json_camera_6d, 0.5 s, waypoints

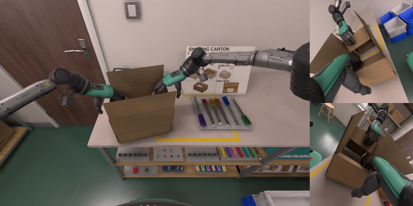R 65 -33 624, -8 69 72, -99 2 -13, 85, tips 15 -3 125, 21 96 124, 4 97 125, -12 97 122, -27 95 107. L -190 23 570, 7 66 74, -94 31 -18, 85, tips 15 2 125, 21 -97 125, 4 -98 125, -13 -97 121, -28 -97 106. Base. Head 0 45. Camera 1417, 0 -69 -73
{"right": {"position": [0.065, -0.033, 0.624], "rotation": [0.110, 0.722, -0.683, -0.991, 0.025, -0.134], "gripper": 0.085, "thumb": [0.015, -0.003, 0.125], "index": [0.021, 0.096, 0.124], "middle": [0.004, 0.097, 0.125], "ring": [-0.012, 0.097, 0.122], "little": [-0.027, 0.095, 0.107]}, "left": {"position": [-0.190, 0.023, 0.570], "rotation": [0.346, 0.683, -0.643, -0.935, 0.305, -0.179], "gripper": 0.085, "thumb": [0.015, 0.002, 0.125], "index": [0.021, -0.097, 0.125], "middle": [0.004, -0.098, 0.125], "ring": [-0.013, -0.097, 0.121], "little": [-0.028, -0.097, 0.106]}, "base": [0.000, 0.000, 0.000], "head": [0.000, 0.786]}

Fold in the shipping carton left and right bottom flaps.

{"right": {"position": [0.068, -0.033, 0.627], "rotation": [0.128, 0.720, -0.682, -0.989, 0.042, -0.142], "gripper": 0.082, "thumb": [0.015, -0.003, 0.125], "index": [0.020, 0.095, 0.125], "middle": [0.003, 0.092, 0.126], "ring": [-0.012, 0.097, 0.122], "little": [-0.028, 0.097, 0.106]}, "left": {"position": [-0.195, 0.024, 0.571], "rotation": [0.338, 0.687, -0.644, -0.939, 0.294, -0.180], "gripper": 0.081, "thumb": [0.015, 0.002, 0.125], "index": [0.022, -0.096, 0.126], "middle": [0.004, -0.091, 0.125], "ring": [-0.013, -0.095, 0.121], "little": [-0.028, -0.098, 0.106]}, "base": [0.000, 0.000, 0.000], "head": [-0.001, 0.785]}
